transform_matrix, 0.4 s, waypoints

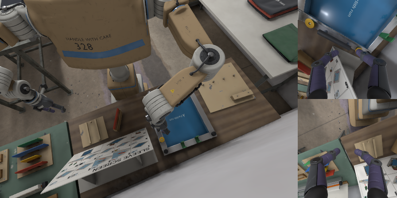R 263 -307 161, 0 0 -100, 15 99 0, 37, tips 0 -27 146, 0 26 146. L 407 191 124, 0 0 -100, 71 70 0, 45, tips 0 31 146, 0 -31 147. Base. Camera 574 176 836, -42 -1 -91, 12 99 -7
right matrix: -0.988 0.153 0.002 0.263 0.153 0.988 0.001 -0.307 -0.002 0.001 -1.000 0.161; gripper: 0.037; thumb: 0.000 -0.027 0.146; index: 0.000 0.026 0.146
left matrix: -0.704 0.710 0.004 0.407 0.710 0.704 0.002 0.191 -0.002 0.004 -1.000 0.124; gripper: 0.045; thumb: 0.000 0.031 0.146; index: 0.000 -0.031 0.147
base: 0.000 0.000 0.000

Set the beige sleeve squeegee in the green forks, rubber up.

right matrix: -0.988 0.153 0.003 0.263 0.153 0.988 0.001 -0.307 -0.002 0.001 -1.000 0.161; index: 0.000 0.027 0.147
left matrix: -0.940 0.342 -0.001 0.346 0.342 0.940 0.002 0.113 0.002 0.001 -1.000 0.123; index: 0.000 -0.030 0.147
